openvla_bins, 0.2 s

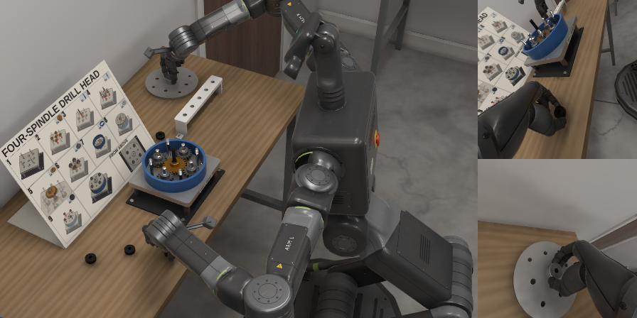R -214 -259 2266, 0 73 68, -40 -62 67, 27, tips 15 27 124, 24 68 125, 6 70 125, -10 42 56, -22 42 51. L -172 227 1768, 0 73 69, 29 66 -70, 11, tips 15 -28 124, 15 -65 125, 7 -44 66, -9 -40 58, -21 -39 53. Camera 1391, 0 -73 -68

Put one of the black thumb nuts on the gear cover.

128 127 127 128 128 128 33 128 128 128 128 128 128 128 128 128 128 128 128 128 128 128 128 128 128 128 128 128 0 128 128 128 128 128 128 128 128 128 128 128 128 128 128 128
